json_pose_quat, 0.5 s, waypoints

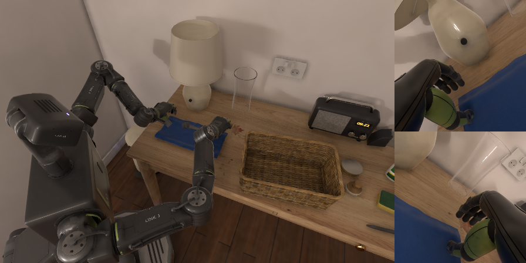R 613 168 48, 30 23 -93, 73 57 38, 45, tips 15 17 124, 21 77 125, 4 77 125, -12 77 122, -27 79 109. L 431 345 46, 27 25 -93, -68 -63 -37, 45, tips 15 -17 124, 21 -76 125, 4 -77 125, -13 -77 122, -27 -78 109. Camera 263 -506 863, 23 64 -73, 93 -36 -3
{"right": {"position": [0.613, 0.168, 0.048], "rotation": [0.085, 0.429, 0.883, 0.173], "gripper": 0.045, "thumb": [0.015, 0.017, 0.124], "index": [0.021, 0.077, 0.125], "middle": [0.004, 0.077, 0.125], "ring": [-0.012, 0.077, 0.122], "little": [-0.027, 0.079, 0.109]}, "left": {"position": [0.431, 0.345, 0.046], "rotation": [0.172, -0.900, 0.394, -0.076], "gripper": 0.045, "thumb": [0.015, -0.017, 0.124], "index": [0.021, -0.076, 0.125], "middle": [0.004, -0.077, 0.125], "ring": [-0.013, -0.077, 0.122], "little": [-0.027, -0.078, 0.109]}}

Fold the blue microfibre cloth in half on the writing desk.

{"right": {"position": [0.611, 0.166, 0.067], "rotation": [0.053, 0.433, 0.893, 0.107], "gripper": 0.044, "index": [0.021, 0.076, 0.125], "middle": [0.004, 0.077, 0.126], "little": [-0.028, 0.078, 0.109]}, "left": {"position": [0.429, 0.342, 0.065], "rotation": [0.103, -0.910, 0.398, -0.047], "index": [0.021, -0.077, 0.125], "ring": [-0.013, -0.077, 0.121], "little": [-0.027, -0.079, 0.109]}}
